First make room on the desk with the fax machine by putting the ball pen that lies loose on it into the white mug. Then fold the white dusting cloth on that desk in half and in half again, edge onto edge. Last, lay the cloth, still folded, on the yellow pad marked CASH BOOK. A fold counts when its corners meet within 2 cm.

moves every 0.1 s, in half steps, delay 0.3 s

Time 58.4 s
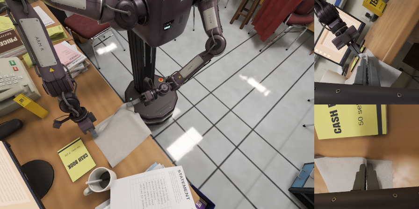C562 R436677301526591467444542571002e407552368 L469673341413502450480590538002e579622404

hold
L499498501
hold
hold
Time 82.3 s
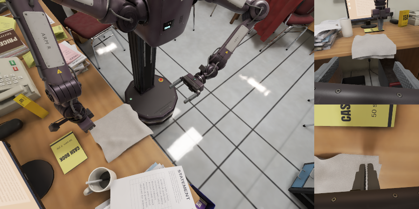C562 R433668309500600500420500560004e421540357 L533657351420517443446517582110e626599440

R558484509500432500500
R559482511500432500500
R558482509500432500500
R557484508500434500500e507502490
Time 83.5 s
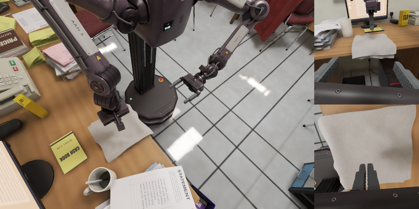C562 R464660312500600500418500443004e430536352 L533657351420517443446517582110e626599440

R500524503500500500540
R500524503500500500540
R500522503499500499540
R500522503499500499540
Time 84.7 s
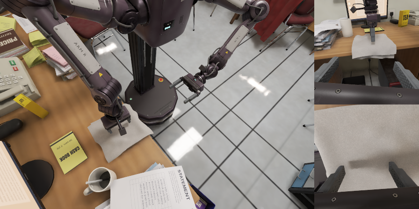C562 R464675312499600500418500443109e429546343 L533657351420517443446517582110e626599440

R497510500499508499500
R493502501500516500500
R490500502499520501500
R489500500500524500500
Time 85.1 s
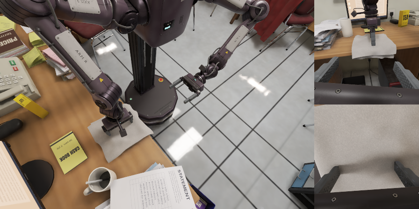C562 R464679312500600500417500444110e428549342 L533657351420517443446517582110e626599440

R486502500500528500500
R484500502500532500500
R486500506500534500500
R486500509500536500500
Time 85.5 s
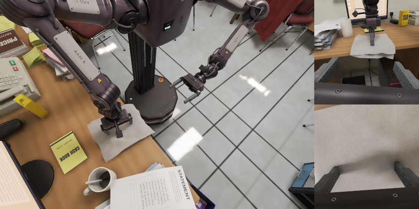C562 R462679312500600500410500457110e426550343 L533657351420517443446517582110e626599440

R486500511500538500500
R486500514500540500500
R487500518500542500500e496498504
R489500520500542500500
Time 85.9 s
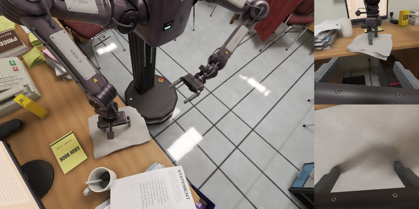C562 R459679312500600500402500482110e424549345 L533657351420517443446517582110e626599440

R490500521500542500500
R490500524500542500500
R492500528500540500500
R493500530500540500500
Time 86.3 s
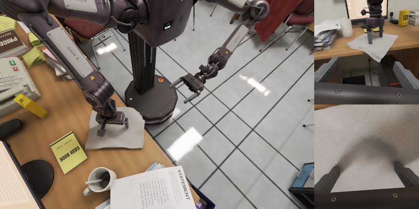C562 R457679316500600500401500513110e423548347 L533657351420517443446517582110e626599440

R495500531500538500500
R496500533500536500500
R496500533500536500500
R497500534500532500500
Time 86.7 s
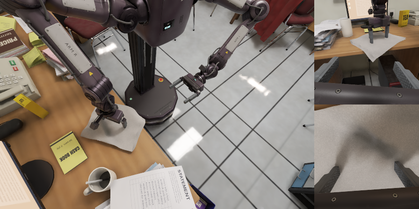C562 R455679321500600499410500543110e421547349 L533657351420517443446517582110e626599440

R499500533500528500500
R499500530500526500500
R500500525500522500500
R499500521500518500500
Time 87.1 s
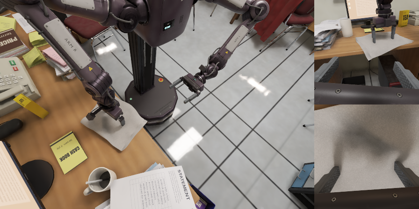C562 R454679328500600499425500566110e420546352 L533657351420517443446517582110e626599440

R500500514501510499500
hold
R501500504500502500500
hold
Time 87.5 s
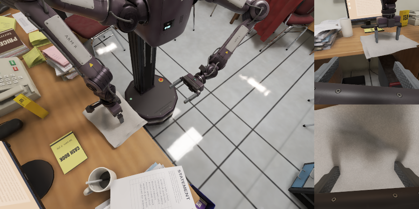C562 R454679332500600500434500575110e420545353 L533657351420517443446517582110e626599440

hold
hold
hold
hold
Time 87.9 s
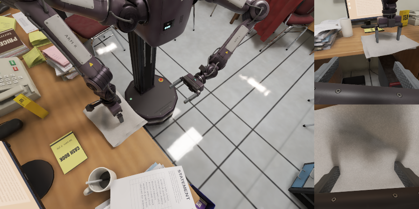C562 R455679332500600500435500576110e420545353 L533657351420517443446517582110e626599440

R501482501
R506464497
R520456491500498500500
R538458484
R554470477
R563484473e507532462
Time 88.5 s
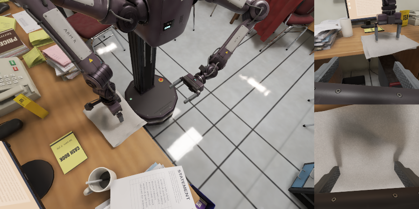C562 R457673331500600500434500575110e420542356 L533657351420517443446517582110e626599440

R566490470500498500500
R565490471
R558490475
R547492481
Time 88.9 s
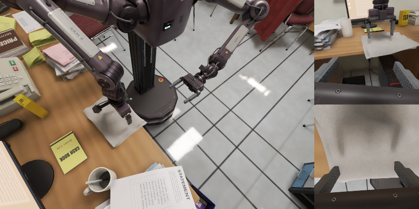C562 R470668324500600500433500575110e421547349 L533657351420517443446517582110e626599440

R525494491
hold
hold
R500498503
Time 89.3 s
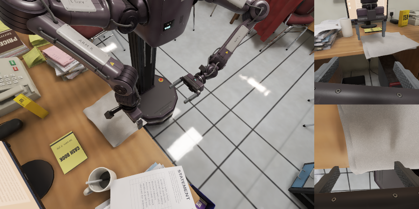C562 R480667320500600500433500575110e423555343 L533657351420517443446517582110e626599440

hold
hold
hold
hold
R501508504500500500460
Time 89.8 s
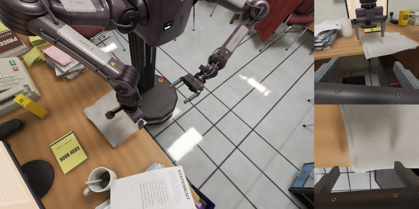C562 R480667320500600500433500574110e423555342 L533657351420517443446517582110e626599440

R503520506500500500460
R504524504500500500460
R503522503499500501460
R503522506499500501466
R504522504
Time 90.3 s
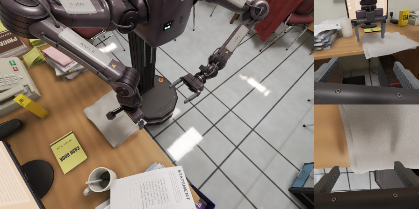C562 R480670320500600500433500574097e423558340 L533657351420517443446517582110e626599440

R503520503
R500516503
R500514503
R500514503
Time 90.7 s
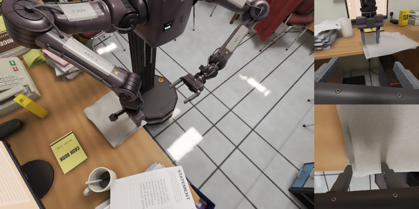C562 R481675320499600500433500574056e424563338 L533657351420517443446517582110e626599440

hold
hold
R499500501
hold
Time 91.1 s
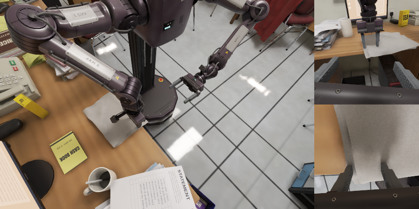C562 R481679321499600500433500574056e424565337 L533657351420517443446517582110e626599440

hold
R493500510500500500490
R487500516500500500490
R485500519500500500490
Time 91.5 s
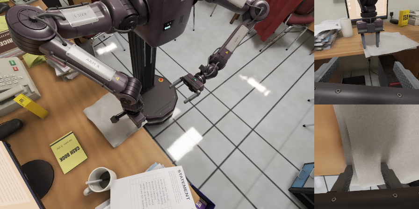C562 R481679320499600500433500574056e424565336 L533657351420517443446517582110e626599440

R483498520
R483498520500500500490
R483500517500500500490
R490498510500500500490
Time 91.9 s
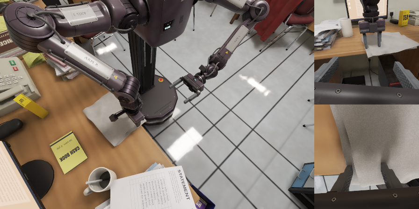C562 R479679323500600500433500574047e423563339 L533657351420517443446517582110e626599440

R497498506500500500490
R500500503500500500490
R500500503500500500490
R499498501500500500490
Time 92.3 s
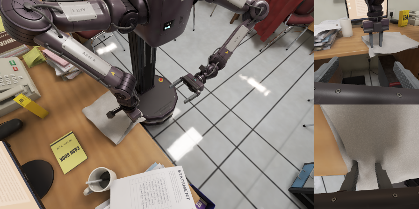C562 R477679326500600500433500574026e422560340 L533657351420517443446517582110e626599440

R499498501499500499492
R500500503499500499493
R500500503
R500498503500500500495
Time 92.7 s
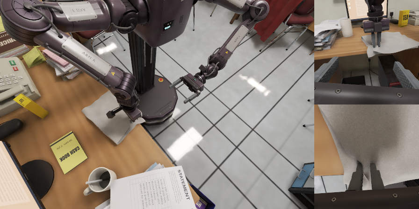C562 R477679326500600500433500574008e422560340 L533657351420517443446517582110e626599440

hold
R499496501
R499484501
R500470500
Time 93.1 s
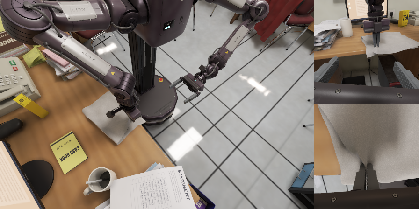C562 R477679326500600500433500574002e422560340 L533657351420517443446517582110e626599440

R500464497
R500464497
R501466496
R503470494
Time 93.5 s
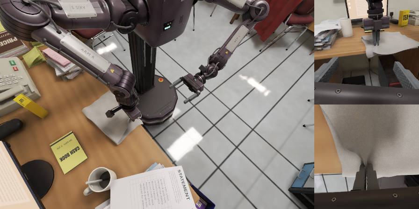C562 R477674325500600500433500574002e423555342 L533657351420517443446517582110e626599440

R504472493
R504476493
R503486497
R500494500
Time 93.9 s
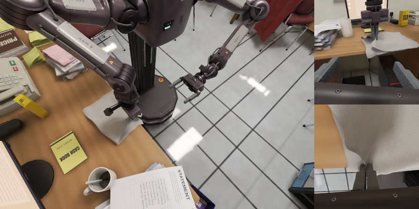C562 R477668324500600500433500574002e423551345 L533657351420517443446517582110e626599440

hold
hold
hold
hold
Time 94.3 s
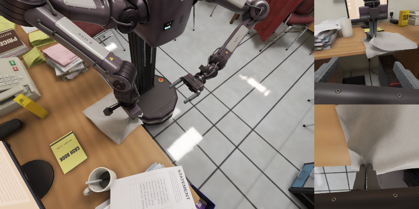C562 R478665323500600500433500574002e423550346 L533657351420517443446517582110e626599440

R501500501
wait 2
R500498503
R500502503
R497514506
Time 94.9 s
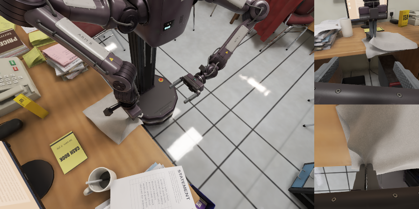C562 R478665322500600500433500574002e423551345 L533657351420517443446517582110e626599440

R494524509
R494530509
R494530509
R496526507
R497524506
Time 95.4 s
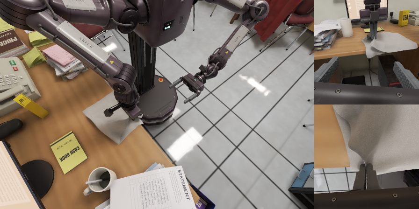C562 R477670323500600500433500574002e423554343 L533657351420517443446517582110e626599440

R497522503e504520487
R499518501e503520489
R500508503e506514491
R500500503
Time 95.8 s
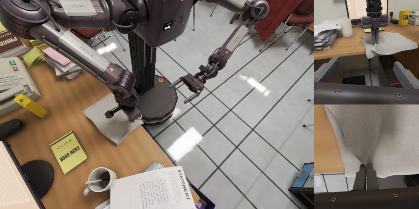C562 R476676324500600500433500574002e423558341 L533657351420517443446517582110e626599440

hold
hold
R500498503500500500540
R500498503500500500540
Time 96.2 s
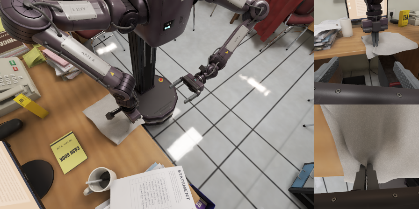C562 R477678324500600500433500574002e423559340 L533657351420517443446517582110e626599440

R501498499500500500540
R507498493500500500540
R513496487500500500540
R514496486500500500527
R513496487
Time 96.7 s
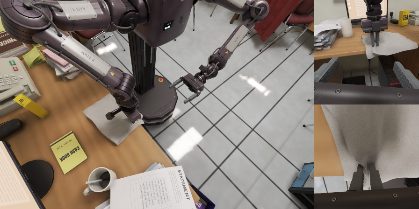C562 R477678323500600500433500574026e423560340 L533657351420517443446517582110e626599440

R511496489
R507494493
R499476496
R493456496499500501500
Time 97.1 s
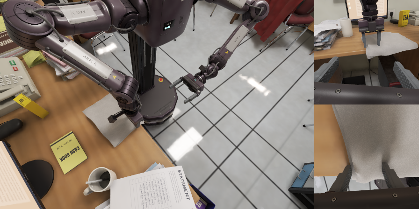C562 R480677320500600500433500574060e423564338 L533657351420517443446517582110e626599440

R484444490
R477446486
R483466489
R494488497
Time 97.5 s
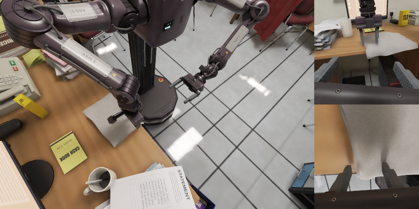C562 R480671318500600500433500574060e422558341 L533657351420517443446517582110e626599440

hold
hold
R494498494 L486510494520496517460
R486500486500498500500 L470522488537492534460
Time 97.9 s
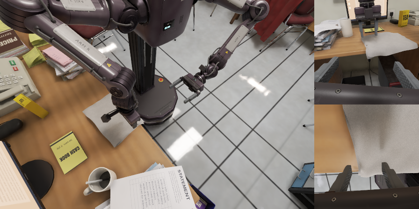C562 R477665316500600500433500574060e422554344 L533657351420517443446517582110e626599440

R483500483 L463528483544490541460
R483500483 L462528482547490543500
R483498480 L462528482548488545468
R480498480500498500500 L462528482547488543500
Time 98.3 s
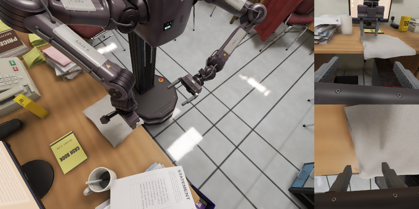C562 R475666314500600500433499574060e422554344 L529660349419515443442493581102e623608438

R480498478 L462528482548488542500
R479500476499498499500 L463530481548488542500e462552490
R477500478 L463530481547488543500e459552490
R479498476499498501500 L460528481548490545500
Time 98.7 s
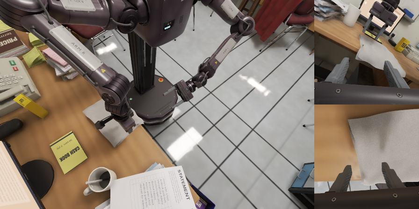C562 R471666309500600500432500573060e422553345 L520667344420509441446445564070e615621436

R479500476 L457528478547490543500
R479500476500498500500 L454530472544490543500
R480500478 L454528469537492539500
R480500478500498500500 L454522469530494532500
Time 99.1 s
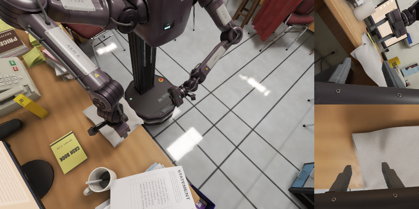C562 R466666303500600500431500572060e422553345 L511674339422505437467411533063e605633435

R483498480 L459514471521494524500
R486498483 L463510472514496517500
R486498483 L470506476509498511500
R486498486499498501500 L473502479
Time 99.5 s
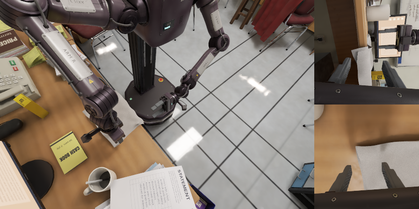C562 R461667297500600500430500571060e422554344 L501680332425501434493400506063e592642432

R490498493 L474500480501500501500
R497498500 L474498480
L476498482
L476498482
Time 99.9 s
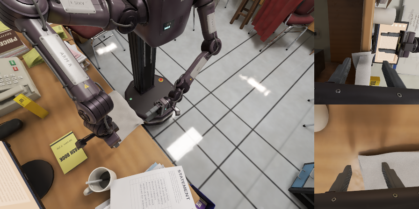C562 R458667293499600500429499571060e422554343 L493681325426500433500400500063e584644428

L476498482
L477496483
L487498490
L496498499
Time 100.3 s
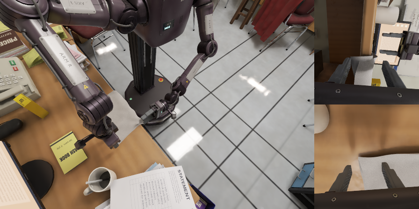C562 R458667293499600500429499571060e422554343 L488681321425500433501400500063e577644424

hold
hold
L503500500500500500508
L500502497
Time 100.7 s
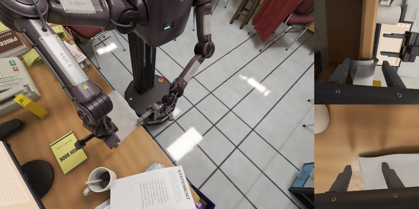C562 R458667293499600500429499571060e422554343 L486681319426500433500400500063e575644423

L490500490
L483498486
L486490492
L499484501
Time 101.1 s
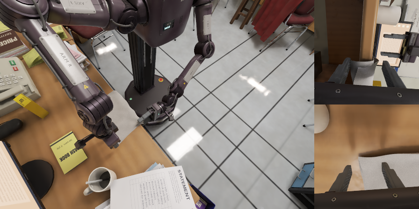C562 R458667293499600500429500571060e422554343 L486682318426500433500400500070e573644422

L511484511
L519488518
L520488520
L519486518
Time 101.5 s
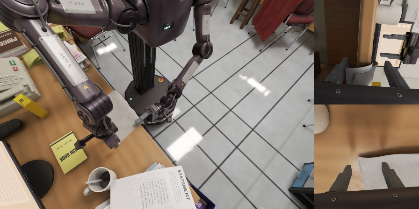C562 R458667293499600500429500571060e422554343 L484680317426500433500400500071e574643421

L514480514
L510476510
L503482506
hold
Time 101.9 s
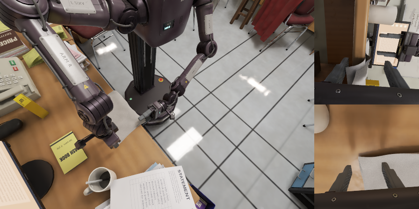C562 R458667293499600500429499571060e422554343 L488677321426500433500400500071e580643424

hold
hold
R503512506 L500498503499500499460
R504526510501498501500 L500500503499500499460
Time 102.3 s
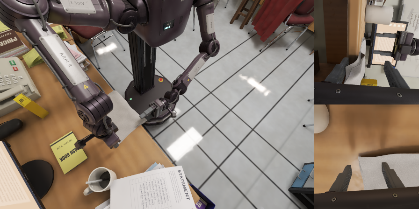C562 R458667293499600500429500571060e422554343 L489675321426500433500400500071e582643425

R503534511 L501502501500500500460
R503534511501498501500e507522482 L500504503
R503528508501498501500 L500506503
R500522506 L500508503500500500460
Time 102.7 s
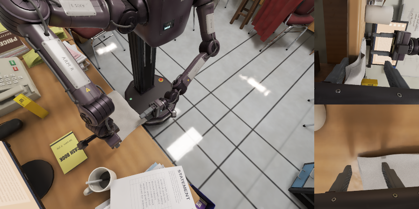C562 R459672294499600501429498570060e422557341 L489675321426500433500400500071e582643424

R500518503 L500508503500500500460
R500514503 L500504503500500500471
R499508504
L500500503
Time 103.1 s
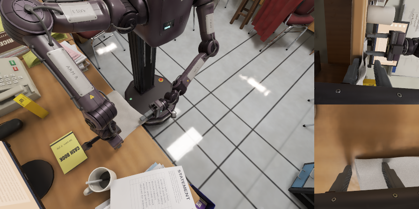C562 R459678295498600502428497569060e423561339 L489677321426500433500400500007e581643425

hold
hold
hold
R493500510500500500460
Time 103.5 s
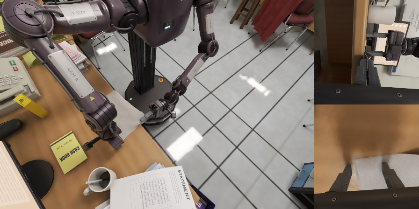C562 R459679295498600501428498569060e423562339 L489677321426500433500400500002e580643425

R486500517500500500460
R482500521501500501460
R482500521
R483500520500500500490
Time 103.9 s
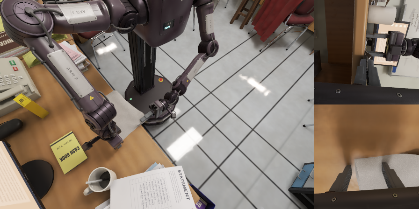C562 R458679297498600501428498569053e422561340 L489677321426500433500400500002e580643425

R485500519500500500490
R489500514500500500490
R496500507500500500490
R497500503500500500490
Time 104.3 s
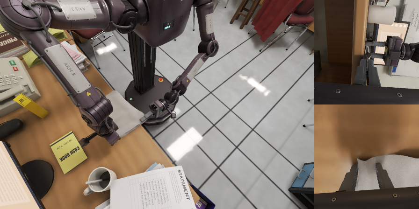C562 R455679300498600502428497569036e422557342 L489677321426500433500400500002e580643425

hold
R500500503499500499490
R500500503500500500490
R501502501500500500494
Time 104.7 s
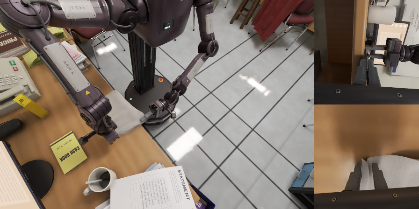C562 R454679300498600502428497569025e422557342 L489677321426500433500400500002e580643425

R500500503500500500494
R499500501499500499494
R499500501500500500492
R500500503499500501492
